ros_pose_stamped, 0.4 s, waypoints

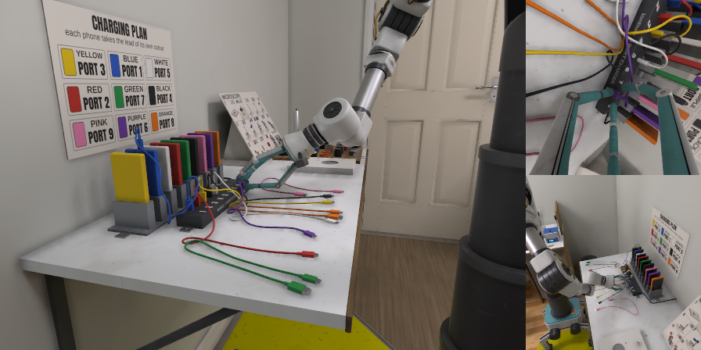R 527 -260 38, 80 8 -59, 59 -10 80, 25, tips 0 -6 201, 22 12 200, -22 13 200. Base. Camera 214 562 286, 30 -92 -25, -95 -30 -2
pose: {position: {x: 0.5266, y: -0.2597, z: 0.0381}, orientation: {x: 0.647, y: 0.612, z: 0.359, w: 0.278}}
gripper: {position: 0.0255}
thumb: {thumb_x: 0.0000, thumb_y: -0.0060, thumb_z: 0.2008}
index: {index_x: 0.0221, index_y: 0.0123, index_z: 0.2000}
middle: {middle_x: -0.0224, middle_y: 0.0134, middle_z: 0.1998}
base: {forward: 0.0000, left: 0.0000, turn_left: 0.000}

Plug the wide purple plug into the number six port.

pose: {position: {x: 0.5303, y: -0.2598, z: 0.0380}, orientation: {x: 0.647, y: 0.612, z: 0.360, w: 0.279}}
gripper: {position: 0.0277}
thumb: {thumb_x: 0.0000, thumb_y: -0.0078, thumb_z: 0.1982}
index: {index_x: 0.0230, index_y: 0.0129, index_z: 0.2000}
middle: {middle_x: -0.0233, middle_y: 0.0138, middle_z: 0.1997}
base: {forward: -0.0001, left: 0.0000, turn_left: 0.000}
